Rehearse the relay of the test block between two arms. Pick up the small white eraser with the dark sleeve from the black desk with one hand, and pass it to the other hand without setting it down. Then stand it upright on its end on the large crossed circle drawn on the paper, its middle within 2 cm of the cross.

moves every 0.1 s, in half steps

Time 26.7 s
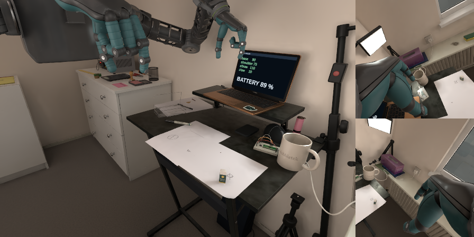C524 R479511337516598514587493451039t515509625i515583625m506543575r490540566e363497337 L546517422497599489425505566045t515496625i515416625m506456575r490460566e519512524

R513564536520508489500t500503500i500497500m500500499r499500500 L483574423491484507500t500493499
R514566539520508489500t500508499i500490499r500500499 L485574425491484505500t500499500i500504500
R515566537520508489500t500499500i500502500m500500501r500500501 L485572423491482505500t501483499i502519497m500501497r500500498
R515566537522508489500 L485572425491482507500t500496500i500505500m500501500r500500499
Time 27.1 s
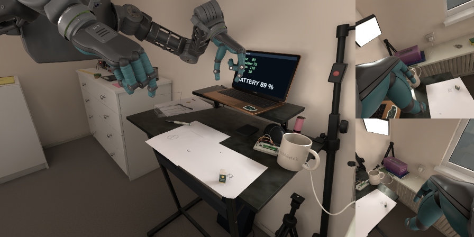C524 R483526346526592529583494445029t515516624i515577625m506543574r490540566e361506339 L542534403494598482416505554026t516485625i516430624m506457573r490460565e518523511

R514566539520508489500 L485572423493484507500t501480497i501514497m500500498r500500498
R514566539520506489500 L485574425493484505500t499504500i499489501m500500501r500500501
R515566537520506489500 L485574425491484505500
R513564536520508489500 L483576427491484507500
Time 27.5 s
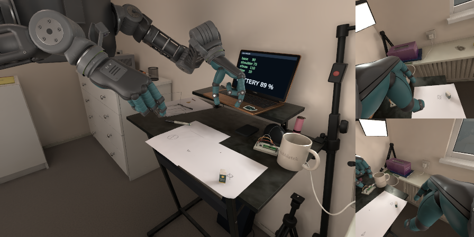C524 R486540355535585540580496440033t515514625i515580626m506543574r490540567e360515341 L539550387492597475410503544031t515485624i515421625m506457574r490460566e513533498

R512564538520508489500 L484578429491482507500
R513562536520508489500 L484578429491482505500
R513558532518508491500 L486578435493484505500
R512552530516506490500 L489574442493486505500
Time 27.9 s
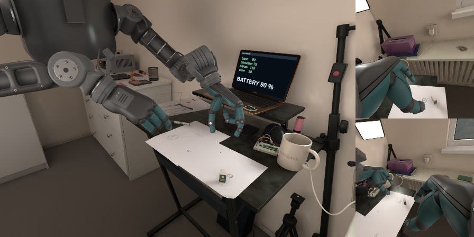C524 R489552362543576549576499435033t515513625i515580626m506543574r490540567e359525346 L536566372490595469406501533034t515487624i515419625m506457574r490460566e506541485

R510544526513504492500 L492566456493486505500
R507536519511504494500 L492554472493490503500
R504520511 L496532487496494501500
hold
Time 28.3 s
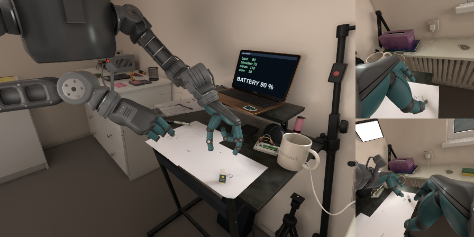C524 R491558366547571553575500434033t515513625i515580626m506543574r490540567e358531349 L535576367490593465404500527034t515487624i515419625m506457574r490460566e501545480

hold
hold
L505524497t500494500i500505500e500498498
L507546491
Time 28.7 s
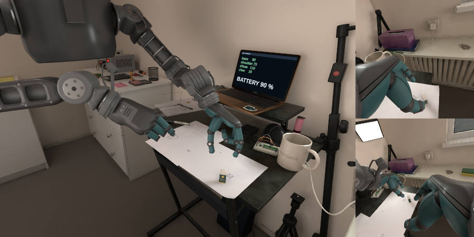C524 R491558366547571553575500434033t515513625i515580626m506543574r490540567e358531349 L535579366490593465404500527030t515484624i515422625m506457574r490460566e501545480

L506558487500498500500t500494500i500505500
L502558484t500496500i500505500
L498550486t500496500i500505500
L498536490t501490498i501510498m500500499r500500499
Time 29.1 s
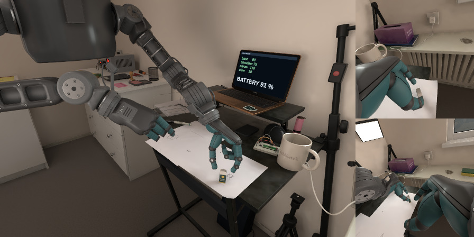C524 R491558366547571553575500434033t515513625i515580626m506543574r490540567e358531349 L536589364490593465403500526022t515479624i515427625m506457574r490460566e498547477

L499518494t500498500i500501500m500500501r500500501
L500506498t501489498i501511498m500500499r500500499
Lt499504501i499497501m500500501r500500501
hold
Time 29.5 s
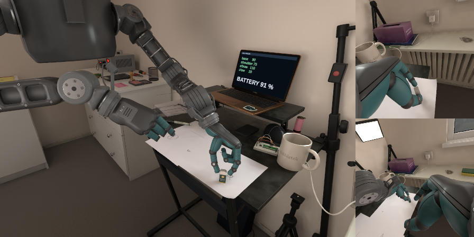C524 R491558366547571553575500434033t515513625i515580626m506543574r490540567e358531349 L536591363491593465403500526013t515474624i516433625m506457574r490460566e497547476

L500500500
Lt500495500i500504500
Lt500494500i500505500
Lt500494500i500505500
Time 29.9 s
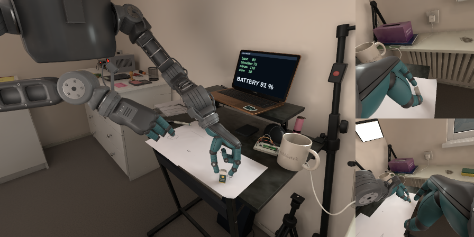C524 R491558366547571553575500434033t515513625i515580626m506543574r490540567e358531349 L536591363491593465403500526012t515472624i515434625m506457574r490460567e497547476

Lt500496500i500505500
Lt500496500i500505500
Lt500496500i500505500
Lt500500499i500502500
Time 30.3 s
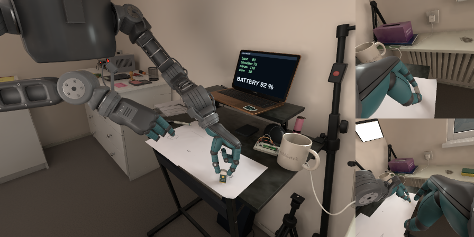C524 R491558366547571553575500434033t515513625i515580626m506543574r490540567e358531349 L536591363491593465403500526007t515469625i515437626m506457574r490460567e497547476

Lt501495498i501505498m500500499r500500499
Lt501490497i502510497m500500497r500500497
Lt501487497i502512496
R502502502 L500498500m500500497r500500497
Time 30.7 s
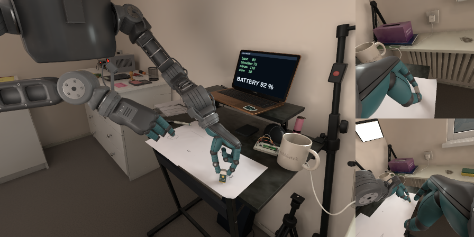C524 R491558366547571553575500434033t515513625i515580626m506543574r490540567e358531349 L536591363491593465403500526005t515468624i516439625m506457572r490460564e497547476

R510506512 L500482500500504500500m500500497r500500497
R519510521 L499462504500510500500i502512496m500500497r500500497
R527514532 L497448518500516500500m500500497r500500497
R534520540 L488446537500520500500e531486549
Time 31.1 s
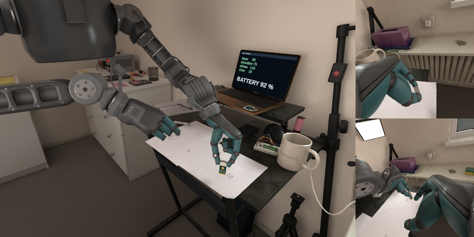C524 R495560371547571553575500434033t515513625i515580626m506543574r490540567e362532351 L535583365488593466406500534005t515468624i516439625m506457568r490460560e500546479

R540524546 L477458561500524500500m500500497r500499497e531486577
R545524551 L469472582500528500500
R547526554 L466484592500528500500t502488496m500500497r500499498
R547528554 L466488592500528502500
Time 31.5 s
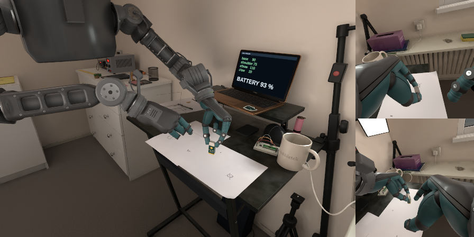C524 R505566382547571553575500434033t515513625i515580626m506543574r490540567e372537356 L528577382483593469414501551005t515468624i516439625m507456565r490459557e505543498

R543526549 L467488586500528502500m500499498r500499499
R540522544 L470488578500524500500
R533516535 L474492565500520500500
R526512528 L478494551502516502500m500499499r500499499
